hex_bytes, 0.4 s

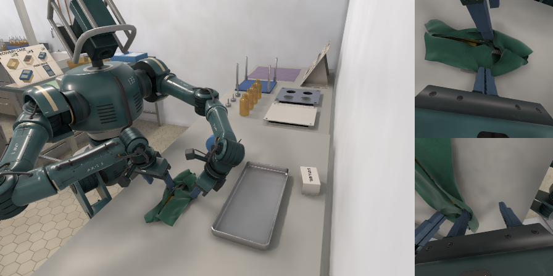R -176 523 680, 16 92 35, -91 0 40, 67. L -65 540 642, -52 83 23, 40 0 92, 2. Base. Camera 1440, -2 48 88, 100 5 0

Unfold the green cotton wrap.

8017A67FD8008008007C3800800800800800800F86800800800
